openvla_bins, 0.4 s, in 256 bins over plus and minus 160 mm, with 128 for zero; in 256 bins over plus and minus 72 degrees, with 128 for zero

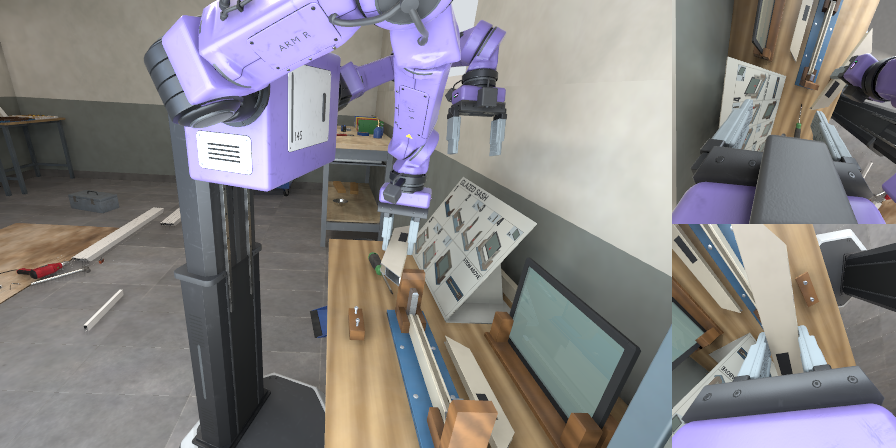R 129 43 680, -6 93 37, -95 -16 26, 39. L 294 -159 700, -3 99 11, -99 -2 -11, 85. Base. Camera 496, 5 -93 -37

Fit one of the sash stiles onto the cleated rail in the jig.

128 128 128 128 128 128 80 128 128 128 128 128 128 231 144 127 121
